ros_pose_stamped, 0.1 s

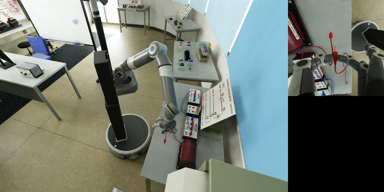R 276 -501 153, 2 12 -99, -70 71 8, 7, tips 0 -18 158, 30 95 176, 0 12 160, -30 95 176. Base. Camera -4 -1007 1062, 16 70 -70, 97 -25 -3
pose: {position: {x: 0.2760, y: -0.5014, z: 0.1529}, orientation: {x: -0.378, y: 0.924, z: 0.054, w: 0.032}}
gripper: {position: 0.0069}
thumb: {thumb_x: 0.0000, thumb_y: -0.0179, thumb_z: 0.1576}
index: {index_x: 0.0303, index_y: 0.0947, index_z: 0.1761}
middle: {middle_x: 0.0000, middle_y: 0.0123, middle_z: 0.1602}
ring: {ring_x: -0.0303, ring_y: 0.0946, ring_z: 0.1762}
base: {forward: 0.0000, left: 0.0000, turn_left: 0.000}

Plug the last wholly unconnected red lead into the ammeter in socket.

pose: {position: {x: 0.3152, y: -0.4745, z: 0.1730}, orientation: {x: -0.346, y: 0.930, z: 0.078, w: 0.095}}
gripper: {position: 0.0000}
thumb: {thumb_x: 0.0000, thumb_y: -0.0043, thumb_z: 0.1496}
index: {index_x: 0.0303, index_y: 0.0948, index_z: 0.1760}
middle: {middle_x: 0.0000, middle_y: -0.0107, middle_z: 0.1451}
ring: {ring_x: -0.0303, ring_y: 0.0950, ring_z: 0.1767}
